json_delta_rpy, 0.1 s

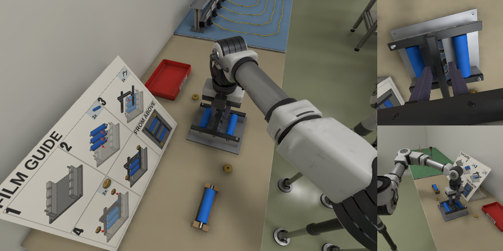R 638 45 87, 0 0 -100, -100 0 0, 30. Base. Camera 590 429 576, 22 -52 -82, -94 -33 -4

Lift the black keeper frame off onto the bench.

{"arm": {"position": {"x": -0.1, "y": 0.0, "z": -3.3}, "grip": 0.22}}
